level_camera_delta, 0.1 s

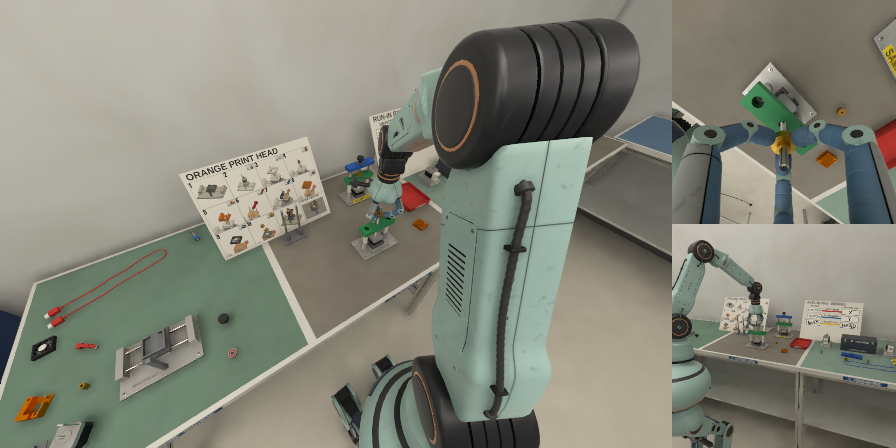R 137 513 496, -1 100 1, 67 0 74, 19, tips 0 -18 131, 15 9 131, -15 8 131. Base. Head -31 48. Camera 652, 0 74 67, 100 0 0

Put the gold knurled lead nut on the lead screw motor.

R500501500500558500485t500506498i493497496m507495496 B500500500
